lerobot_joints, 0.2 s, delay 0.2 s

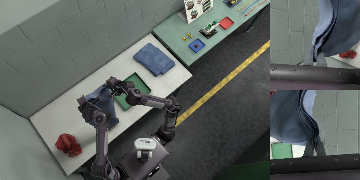R joints 164 19 -111 67 -76 42 50, 521 -74 916, 67 30 -68, 71 1 70, 7. L joints 169 4 -129 57 -80 53 46, 527 88 914, 66 -9 -75, -75 0 -66, 7. Torso joints 933. Base. Camera 6 131 2206, 27 -24 -93, -63 -77 1
{"right_j1.pos": 164.1, "right_j2.pos": 19.1, "right_j3.pos": -111.2, "right_j4.pos": 66.9, "right_j5.pos": -76.1, "right_j6.pos": 41.6, "right_j7.pos": 50.4, "right_grip.pos": 6, "left_j1.pos": 169.0, "left_j2.pos": 4.3, "left_j3.pos": -129.0, "left_j4.pos": 56.8, "left_j5.pos": -79.6, "left_j6.pos": 53.2, "left_j7.pos": 45.5, "left_grip.pos": 7, "t1.pos": 933.2, "forward.pos": 0.0, "left.pos": 0.0, "turn_left.pos": 0.0}

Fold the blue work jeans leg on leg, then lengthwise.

{"right_j1.pos": 165.0, "right_j2.pos": 19.6, "right_j3.pos": -110.7, "right_j4.pos": 67.7, "right_j5.pos": -76.6, "right_j6.pos": 41.6, "right_j7.pos": 50.8, "right_grip.pos": 5, "left_j1.pos": 170.1, "left_j2.pos": 4.7, "left_j3.pos": -128.4, "left_j4.pos": 57.6, "left_j5.pos": -80.2, "left_j6.pos": 53.2, "left_j7.pos": 45.6, "left_grip.pos": 5, "t1.pos": 933.5, "forward.pos": 0.6, "left.pos": 0.2, "turn_left.pos": 0.0}
